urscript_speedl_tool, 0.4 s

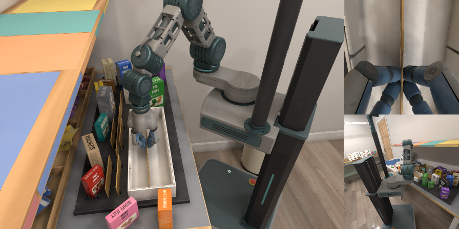R -101 643 650, 3 100 2, 79 -1 -61, 7, tips 0 -13 157, 13 0 158, 0 13 158, -13 0 157. Base. Camera 704, -1 62 79, 100 1 0

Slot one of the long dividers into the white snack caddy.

speedl(in_tool([0.000, 0.000, -0.003, 0.00, 0.00, 0.00]), a=5)
rq_move(211)
set_thumb([0.000, -0.027, 0.001])
set_index([0.023, 0.000, -0.001])
set_middle([0.000, 0.024, 0.001])
set_ring([-0.026, 0.000, 0.001])
set_base([0.000, 0.000, 0.000])
